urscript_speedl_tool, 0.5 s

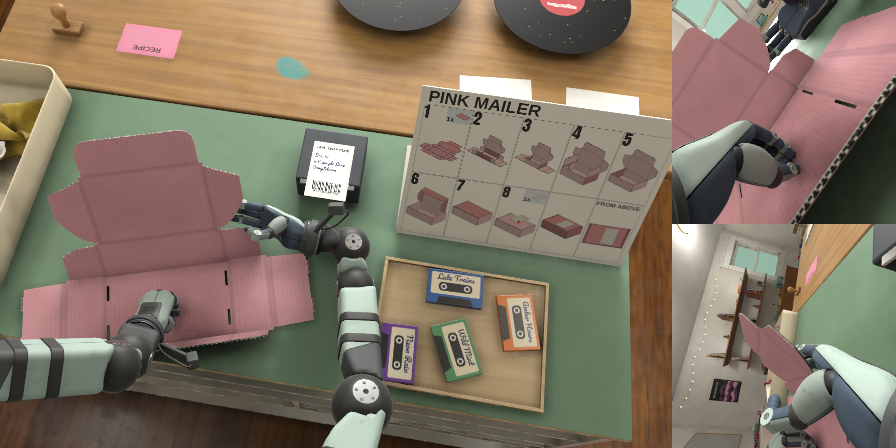R -160 974 405, -79 -51 -34, -57 40 72, 81, tips 14 18 91, 20 110 92, 4 115 97, -14 110 93. L -283 1084 270, 0 100 2, 0 2 -100, 4, tips 12 -32 104, 18 -50 105, 4 -47 105, -10 -47 102. Base. Camera 1100, 1 92 38, 100 -1 0

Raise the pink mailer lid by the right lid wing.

speedl(in_tool([-0.018, -0.041, 0.012, 0.17, -0.36, -0.21]), a=5) # right
rq_move(0) # right
set_thumb([0.000, 0.000, 0.000]) # right
set_index([0.002, 0.003, -0.002]) # right
set_middle([0.000, -0.005, 0.005]) # right
set_ring([0.005, -0.004, 0.000]) # right
speedl(in_tool([0.000, -0.001, 0.000, 0.06, 0.01, 0.00]), a=5) # left
rq_move(255) # left
set_thumb([0.001, -0.023, -0.009]) # left
set_index([-0.002, 0.022, -0.007]) # left
set_middle([0.000, 0.011, -0.005]) # left
set_ring([0.000, 0.000, 0.000]) # left
set_base([0.000, 0.000, 0.000])
